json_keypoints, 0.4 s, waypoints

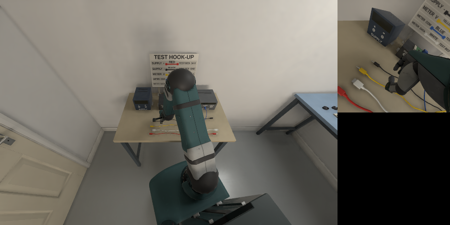R 565 18 80, 4 17 -98, 97 -24 0, 12, tips 18 28 107, 17 66 108, 6 43 74. Base. Head -20 50. Camera 12 147 840, 61 -22 -76, -34 -94 0
{"arm": {"points": [559.9, -2.7, 198.2, 550.0, 21.6, 80.1, 580.6, 14.0, 80.1], "thumb": [17.5, 28.0, 106.5], "index": [17.4, 65.7, 107.6], "middle": [6.5, 43.3, 73.9]}, "base": [0.0, 0.0, 0.000], "head": [-0.348, 0.866]}

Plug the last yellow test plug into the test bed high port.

{"arm": {"points": [556.6, 40.4, 141.9, 556.9, 87.3, 30.3, 586.6, 76.4, 30.3], "index": [17.3, 65.5, 107.6], "middle": [5.7, 43.5, 73.9]}, "base": [0.3, 0.0, 0.000]}
